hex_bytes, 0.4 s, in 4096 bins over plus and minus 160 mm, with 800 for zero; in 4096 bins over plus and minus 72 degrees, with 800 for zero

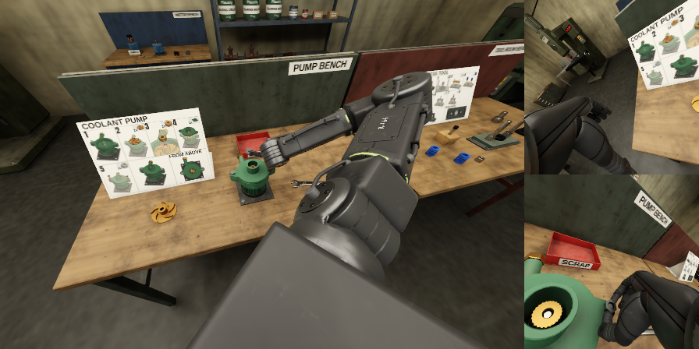R 42 480 481, -13 98 14, 43 -7 90, 7, tips 15 25 91, 15 52 92, 5 37 63, -8 33 55, -18 32 50. L -476 294 121, 0 100 0, 83 0 -56, 81, tips 13 10 103, 18 -89 104, 3 -90 105, -11 -90 102, -24 -88 86. Base. Head -56 48. Camera 599, 0 74 67, 100 0 0

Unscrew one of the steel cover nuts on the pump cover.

800800800800800800FFF8098787C681B7A97BE8007FC7E48017FE7E480A8027E2800800800800800800000800800800800800800800800800800800800800800800800800800800800
